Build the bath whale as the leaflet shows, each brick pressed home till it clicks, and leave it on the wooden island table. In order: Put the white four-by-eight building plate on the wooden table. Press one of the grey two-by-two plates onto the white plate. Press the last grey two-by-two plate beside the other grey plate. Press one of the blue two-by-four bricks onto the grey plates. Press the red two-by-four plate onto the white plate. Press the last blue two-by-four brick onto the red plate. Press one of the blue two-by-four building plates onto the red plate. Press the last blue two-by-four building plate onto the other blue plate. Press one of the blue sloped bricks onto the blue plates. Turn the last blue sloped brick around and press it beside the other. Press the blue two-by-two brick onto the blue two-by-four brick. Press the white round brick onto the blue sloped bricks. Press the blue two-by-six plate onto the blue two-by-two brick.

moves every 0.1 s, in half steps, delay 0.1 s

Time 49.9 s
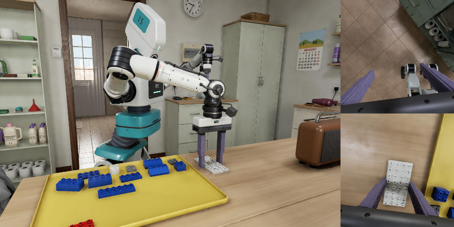C510 R536576425499600500408500461063e463490415 L555526588501600501483501401128e526489650

R500502500
hold
R500500500
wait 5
R500500500500500500515
hold
hold
hold
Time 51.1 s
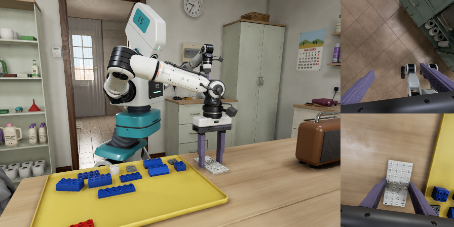C510 R536576425499600500408500461065e463490415 L555526588501600501483501401128e526489650

hold
hold
R500490500
R500478500
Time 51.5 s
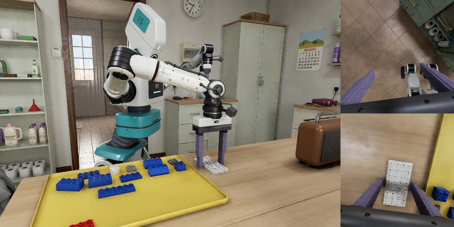C510 R536576425499600500408499461078e463490415 L555526588501600501483501401128e526489650

R503466500
R498458501500498500490
R484456503
R467462505500496500482
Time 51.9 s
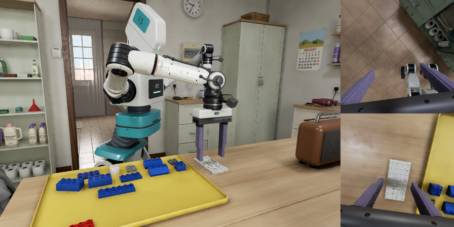C510 R535568425500600500408500460077e462487415 L555526588501600501483501401128e526489650

R451478505
R442494503501496502493
R440500504
R439500505498496501492
